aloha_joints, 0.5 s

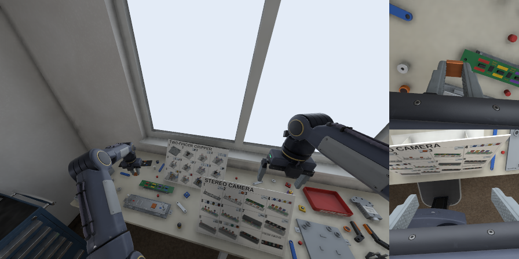R joints -14 8 5 91 -20 88 20, 400 -196 428, 0 0 -100, 0 -100 0, 110. L joints 39 52 8 60 -26 59 -7, 517 540 101, 1 1 -100, 27 -96 0, 23. Torso joints 595. Base. Camera 60 23 829, 81 20 -55, 24 -97 0
[0.683, 0.906, 0.134, 1.039, -0.461, 1.030, -0.127, 0.21, -0.237, 0.138, 0.086, 1.589, -0.344, 1.533, 0.357, 1.00, 0.595, 0.000, 0.000, 0.000]

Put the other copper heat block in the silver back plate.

[0.709, 0.622, 0.140, 1.610, -0.533, 0.778, -0.210, 0.00, -0.236, 0.140, 0.086, 1.588, -0.344, 1.533, 0.356, 1.00, 0.595, 0.000, 0.000, 0.000]
